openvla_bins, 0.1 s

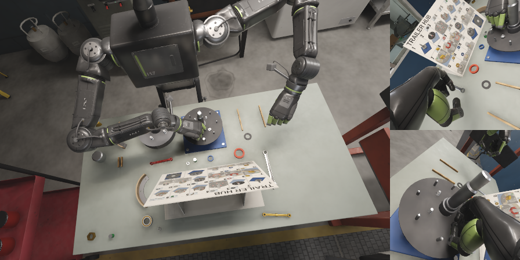R 3 13 914, 13 37 92, 99 -4 -12, 2, tips 18 34 105, 18 60 106, 7 43 73, -10 40 65, -21 39 59. L 312 -46 800, 12 40 91, 54 -80 28, 8, tips 18 -30 106, 18 -63 108, 7 -43 74, -10 -40 66, -22 -39 60. Base. Camera 1761, -11 -40 -91

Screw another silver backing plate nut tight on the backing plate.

128 128 128 132 140 159 0 128 123 130 127 131 130 128 128 129 128 128 129 128 128 128 128 128 128 128 128 128 20 128 128 128 128 128 128 128 128 128 128 128 128 128 128 128 128 128 128
